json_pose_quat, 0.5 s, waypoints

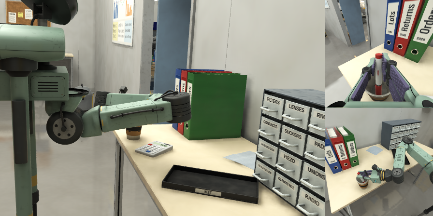R 548 415 986, 70 64 -31, 68 -74 0, 15. Camera 183 -1086 1324, 31 93 -20, 95 -30 6
{"arm": {"position": [0.548, 0.415, 0.986], "rotation": [0.212, -0.754, -0.294, -0.548], "gripper": 0.015}}

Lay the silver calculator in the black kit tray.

{"arm": {"position": [0.546, 0.415, 0.978], "rotation": [0.212, -0.754, -0.295, -0.547], "gripper": 0.033}}
